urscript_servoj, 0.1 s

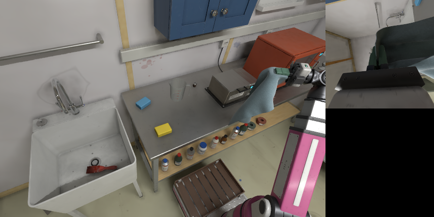R joints 42 135 39 55 88 -93 43, 394 -167 1354, 66 75 -5, -2 -5 -100, 2. Camera 71 582 1784, 59 -30 -75, -43 -90 3
servoj([0.7396, 2.3486, 0.039, 0.055, 1.5432, -1.6207, 0.7584])
rq_move(249)

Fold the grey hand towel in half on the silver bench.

servoj([0.7398, 2.3484, 0.038, 0.055, 1.5444, -1.6199, 0.7581])
rq_move(255)
